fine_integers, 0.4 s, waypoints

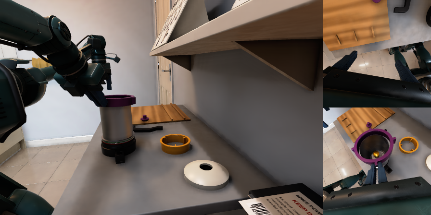R 378 -23 181, 28 58 -76, 90 -45 0, 7. L 328 343 167, 0 0 -100, -42 -91 0, 110. Base. Camera 470 -549 286, 14 96 -25, 99 -16 -4
37791,-2263,18148,-22547,-13948,-8203,699,32807,34286,16699,30669,-6789,38,11000,0,0,0

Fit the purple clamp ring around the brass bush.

37789,-2334,17249,-22753,-14082,-7935,2,32804,34265,16726,30668,-6792,37,11000,0,1,0
